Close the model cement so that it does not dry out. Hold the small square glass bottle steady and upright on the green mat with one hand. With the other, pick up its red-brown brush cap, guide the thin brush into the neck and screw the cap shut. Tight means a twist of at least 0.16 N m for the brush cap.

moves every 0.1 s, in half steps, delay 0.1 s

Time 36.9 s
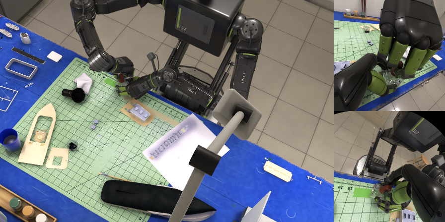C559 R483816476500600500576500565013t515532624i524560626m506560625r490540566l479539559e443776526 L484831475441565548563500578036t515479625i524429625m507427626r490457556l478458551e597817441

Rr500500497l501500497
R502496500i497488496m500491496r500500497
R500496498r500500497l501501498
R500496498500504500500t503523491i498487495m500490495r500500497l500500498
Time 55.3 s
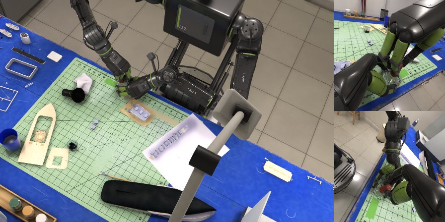C559 R483817476501600500584499446011t514534624i525559625m507561625r490542556l478542551e435775557 L484831475441565548563500578035t514479624i524429625m506427625r490457556l478458551e597816441

hold
R502500500
R502500500500500500500
Rt505528488i498482493m500488494
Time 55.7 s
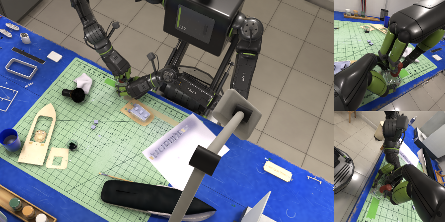C559 R483817476500600500583500444012t516534623i523561625m505560624r490542556l478542551e435774557 L484831475441565548563500578035t514479624i524429625m506427625r490457556l478458551e597816441

hold
hold
R502500502500504500500
R503500503500512500500t503528488
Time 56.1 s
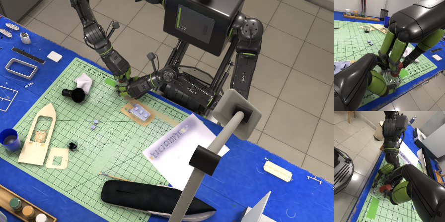C559 R483817476501600500582499443011t517534623i525560625m506560624r490542556l478542551e435774557 L484831475441565548563500578035t514479624i524429625m506427625r490457556l478458551e597816441

R502500502500522502500
R502500502500528502500
R502500502500532500500 Lt502475494
R502500502500536500500
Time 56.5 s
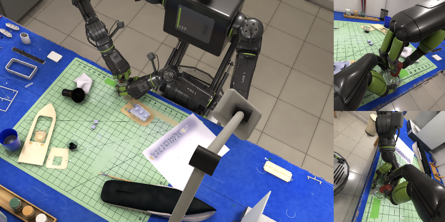C559 R483817476500600500570500428011t514534623i525559625m506561624r490542556l478542551e435774561 L484831475441565548563500578035t514479624i524429625m506427625r490457556l478458551e597816441

R502502500500538500500e501488516
R502502500500538500500 Lt502476494m500512497
R502500500500538500500
R500500500500538502500 Lt502478494i498512497
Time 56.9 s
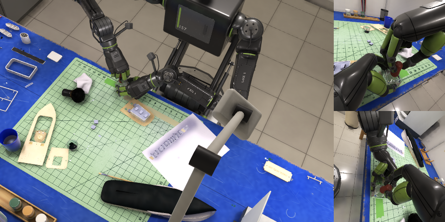C559 R483817477501600500547499412010t511534623i525558625m506561624r490542556l478542551e435772564 L484831475441565548563500578035t514478624i524429625m507427626r490457556l478458551e597816441

R500500500500538502500t510527489m500486494 Lt502479495m499511497
R500502500500538502500 Lt502480495i499511497
R500502500500538500500 Li499512497
R500502500500538500500t512527488 Lt503479495m500512496
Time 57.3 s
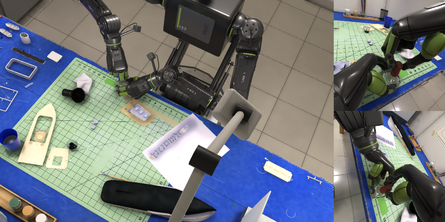C559 R483817476501600499522499402010t510534623i525557625m507562625r490542556l478542551e435772564 L484831475441565548563500578035t514478624i524429625m506427626r490457556l478458551e597816441

R500502500502536502500
R500502500502530502500t514528488m498485493
R500502500500522502500
R500502502500514502500t516528488
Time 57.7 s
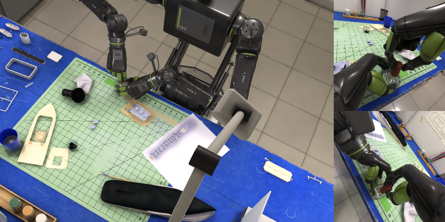C559 R483817476500600499501499400009t509535623i525556625m506562625r490542556l478542551e435771562 L484831475441565548563500577035t514478624i524429625m507427626r490457556l478458551e597816441

hold
R500502500t517528488
hold
Rt518528488
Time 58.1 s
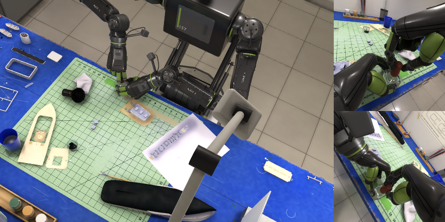C559 R483817476500600499499499400009t509535623i525556625m506562625r490542556l478542551e435771561 L484831475441565548563500577035t514478624i524429625m507427626r490457556l478458551e597816441

Rt512518494i497491496m500490496
Rt502503499i499498499m500498499 Lt504479495
Rt500498500i500502500m500502500
Rt501496500i500504500m500504500
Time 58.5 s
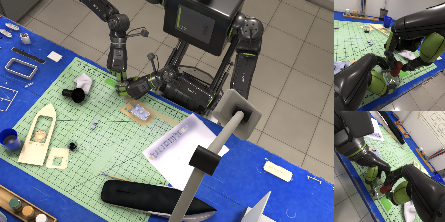C559 R483817476500600499499499400012t507533623i525557624m506563625r490542556l478542551e435771561 L484831475441565548563500577035t515478624i524429625m507427626r490457556l478458551e597816441

Rt503492500i501511500m500508500r500499501l500499501
Rt505491501i500512500r500497503l500500503 Lt502477494i498513497m499512496
Rt505494501i499509500m500503500r500498506l500499503
Rt504498501i498503501l501497504
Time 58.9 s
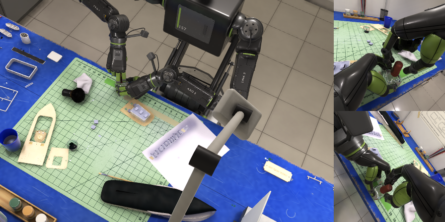C559 R483818476500600500498500400031t512524624i525569624m506570625r490540560l478541554e435771561 L484831475441565548563500578035t516478624i523429625m507428626r490457556l478458551e597817441

R502496502500494500500r500500503l501498505 Lt503476494m499512496
R502496502500480500500m500499501r500500502l500500503
R502498500500462500500r500500502l500501503
R502498500500442500500r500500502e501496516
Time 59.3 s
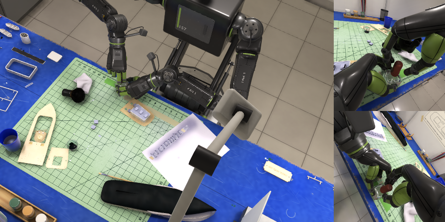C559 R483817476500600500513500401030t514524624i524570625m506569626r490540563l478539558e435772563 L484831475441565548563500578035t516478625i523429625m506428626r490457556l478458551e597817441

R500498502500430500500r500500502
R500496500500426500500r500500502 Lt501476494
R502498500500424500500t501500500l501499500
R504498499500424500500
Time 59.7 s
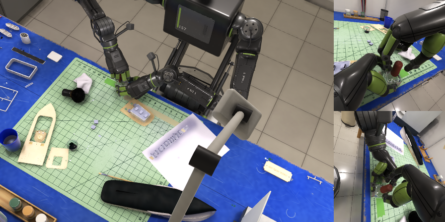C559 R483817476500600500561500421030t515524624i524570625m506569626r490540566l479539559e435772562 L484831475441565548563500578035t515479625i523429625m506428626r490457556l478458551e597817441

R504498499500430500500
R502498502500444500500
R502498502498462500500
R500498500500482500500
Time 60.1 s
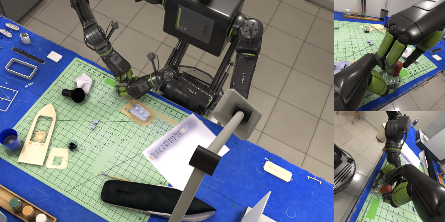C559 R483817476500600500588500453030t515524624i524570625m506569626r490540566l479539559e436774555 L484831475441565548563500578035t515479625i523429625m506428626r490457556l478458551e597817441

R500498498500494500500
hold
hold
Rt500503500i500496500m500496500
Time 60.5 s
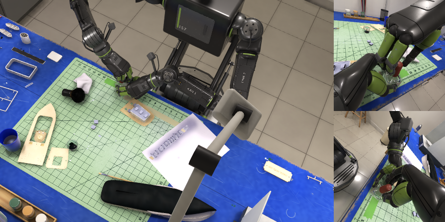C559 R483817476500600500589500455030t515524624i524570625m506569626r490540566l479539559e436774554 L484831475441565548563500578035t515479625i523429625m506428626r490457556l478458551e597817441

Rt500504500i500495500m500494500
Ri500495500m500494499
Rt500504500i500495500m500494499 Lt501477494i499512497
Ri500495500m500495500
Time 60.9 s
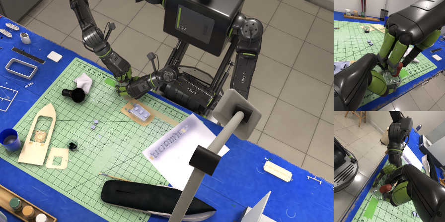C559 R483817476500600500589500455019t515528624i524563625m506562625r490540566l479539559e436774554 L484831475440565548563500578035t515479625i523429625m506428626r490457556l478458551e597817441

Rt500503500i500495500m500496500
Rt500503500i500499500m500501500
Rt500503499i500497499m500498499
Rt501517494i498490496m500491496r500501498l500501498
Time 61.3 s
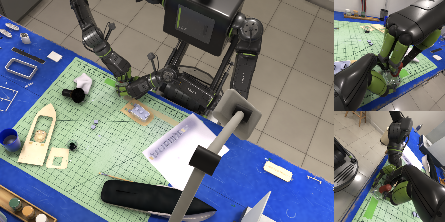C559 R483817476500600500589500455015t515530624i524561626m506561625r490540566l479539559e436774554 L484831475441565548563500578035t515479625i523429625m506428626r490457556l478458551e597817441

Rt503529488i497483494m499484493r500500497l500500497
Rt504534484i497481492m499483491r500500497l501500497
R502498502500502500500r500500497l501500498
R502498502500506502500t504534484i496481492m499482491r500500497l501501498
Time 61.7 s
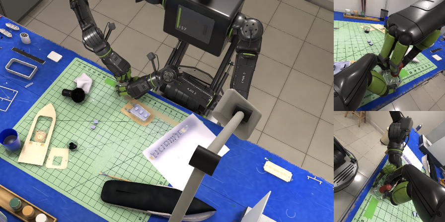C559 R483817476501600500589499454011t516533623i525559625m507559625r490540562l479539556e436774554 L484831475440565548563500578035t515479625i523429625m506428625r490457556l478458551e597817441

R502498502500512502500r500500497l500500498
R502498502500518500500r500500497l500500498
R502498502500524500500
R502498502500528500500t506534484r500501497l500501498 Lt501476493
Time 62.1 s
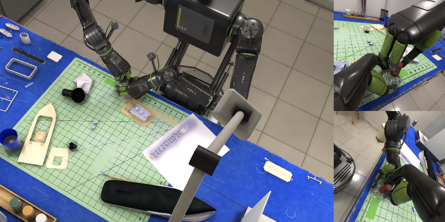C559 R483817476500600500583499444011t513533623i524559625m507559625r491540559l479540553e435774557 L484831475441565548563500578035t515479625i523429625m506428626r490457556l478458551e597817441

R502500502500530500500e500488520
R502500502500530502500
R500500502502530502500t510534484i497483493m498481490r499501499l500501499 Lt502475493i499513497m499513496
R500500502502530500500
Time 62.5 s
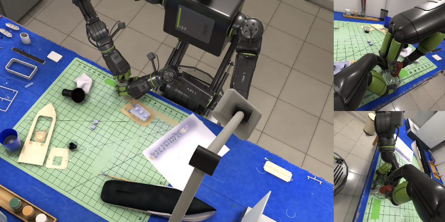C559 R483817476500600500568500427011t511533623i525558625m508560626r490541557l479541552e435772561 L484831475441564548563500578035t514479624i523429625m506428626r490457556l478458551e597817441

R500500502500530500500
R503500503500530500500t511534484m494478488r500502499l500501499
R503500503500528502500
R502500502502524502500t515534484
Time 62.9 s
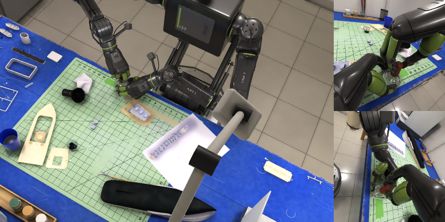C559 R483818476500600499551499414009t509534623i526556625m506559625r490543556l478542551e435772564 L484831475441565548563500578035t514479624i523429625m506427626r490457556l478458551e597817441

R502498502502518500500 Lt503476494i499512497m500513496
R502498500500512500500t517533484i494484493m500480489
R502500500
Lt503477494m499512496
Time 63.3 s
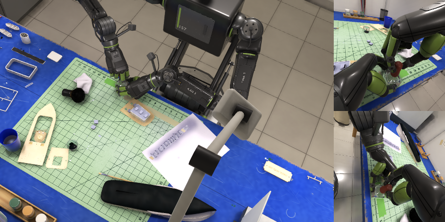C559 R483817476501600499543499410010t510534623i525558625m507559626r490543556l478542551e435772564 L484831475441565548563500577035t514479624i524429625m507427626r490457556l478458551e597816441

Rt517534483i495482491 Lt503478495
hold
R503500503502502502500
R503500503502508502500t517534482
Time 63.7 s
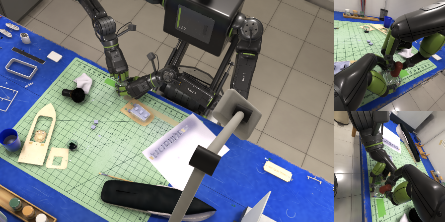C559 R483817476500600500543500410011t511533623i521560625m508559625r490543556l478542551e435772564 L484831475441565548563500577035t514479624i524430625m507427626r490457556l478458551e597816441

R502500502500512500500
R503502503500516500500
R503502503500520500500t518535482m497480488
R505500503502522500500
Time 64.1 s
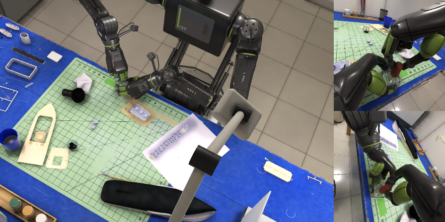C559 R483817476500600499533499406011t511533623i521560625m507558625r490543556l478542551e435772564 L484831475441565548563500577035t513479624i524430625m507427626r490457556l478458551e597816441

R504500501502520500500
Rt518535482m500485492 Lt505478495i498510497
hold
R502500502500502502500
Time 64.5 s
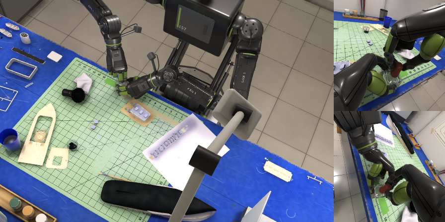C559 R483817476501600500525499403009t511533623i521560625m504555624r490543556l478542551e435771564 L484831475441565548564500577035t513479624i524430625m507427626r490457556l478458551e597816441

Rt519535482i499479491m501487493 Lt506476494i499511497
hold
Rt514530486i500481492m500489494
Rt504511496i501490497m500502501 Lt506474494m499513496
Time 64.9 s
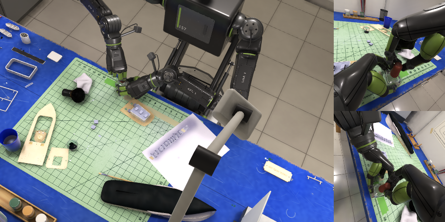C559 R483817476500600499525499403003t515536623i521564626m505545619r490543556l478542551e435771564 L484830475441565548563500577035t514479624i524430625m507428626r490457556l478458551e598816441

Rt497496500i500498499m499510505
Rt497494501i499499500m499512505
R507502503t498493500i499502499m499511503
Rt501486501i499512499m500521503r500498504l500498503 Lt504475494i498511498m499511497
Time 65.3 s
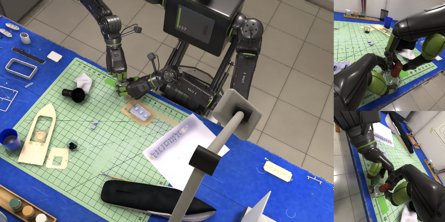C559 R483818476500600500524500403015t512531623i521565626m504557623r490543556l478542551e435771564 L484831475441565548563500578035t515480625i524430625m506428625r490457556l478458551e598817441

Rt502488501i501514499m501522501r500499504l500499503
Ri502507500m502518501r500498507l501498506 Lt503477495i499511498m500510497
Ri502500500m501505500l501499503 Lt502479495i499511498
Rt501499500m501498500r500500503l500500502 Lt501481496i499510498m500509497
